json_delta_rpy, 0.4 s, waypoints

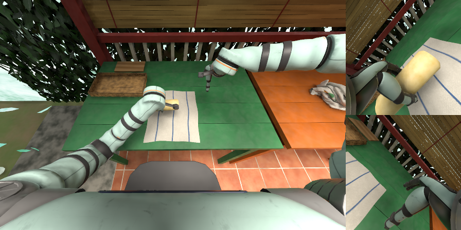R 530 -162 204, 0 0 -100, 100 0 0, 81, tips 13 -10 103, 18 89 104, 3 89 105. L 450 55 117, 0 0 -100, -100 -4 0, 51, tips 14 -7 104, 18 -70 105, 4 -71 105. Base. Head 0 55. Camera 104 -1 606, 51 0 -86, 0 -100 0

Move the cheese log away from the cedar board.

{"right": {"position": {"x": -0.2, "y": -0.2, "z": 0.1}}, "left": {"position": {"x": -3.5, "y": -43.9, "z": -41.7}, "rotation": {"roll": -0.1, "pitch": 0.1, "yaw": -2.8}, "grip": 0.45, "thumb": {"thumb_x": 0.9, "thumb_y": -16.9, "thumb_z": -1.8}, "index": {"index_x": -0.2, "index_y": 11.6, "index_z": -1.0}, "middle": {"middle_x": -0.7, "middle_y": 6.5, "middle_z": -1.0}}, "base": {"forward": 0.0, "left": -0.2, "turn_left": 0.0}, "head": {"pan": -0.1, "tilt": 0.0}}
